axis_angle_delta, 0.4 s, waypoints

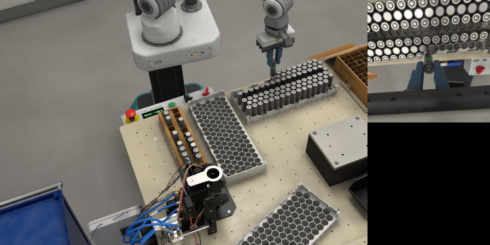R 436 321 127, 0 0 -100, 14 -99 0, 17. Camera 1484 -107 1144, -65 6 -76, 21 97 -9

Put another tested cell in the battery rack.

position: 0.1 0.1 -2.9; rotation: 0.86 -0.52 -0.01 0.2; gripper: 1.1
